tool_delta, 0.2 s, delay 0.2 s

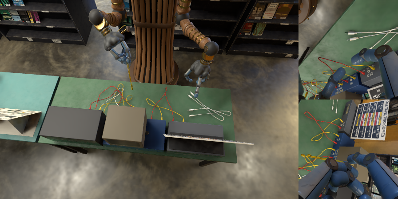R -152 858 639, 54 59 -60, -47 -38 -80, 0, tips 0 17 152, 11 0 177, 0 -24 111, -10 1 176. L 284 1105 634, -20 95 -24, 98 17 -14, 26, tips 0 22 163, 146 0 157, 0 -23 163, -144 0 159. Base. Camera 2061, -2 91 41, 100 3 0

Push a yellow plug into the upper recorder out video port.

R500500500t500502499i489500494m500498502r514500491 L500500500500500500501t500500500i501500500m500500500r497500498 B500388500
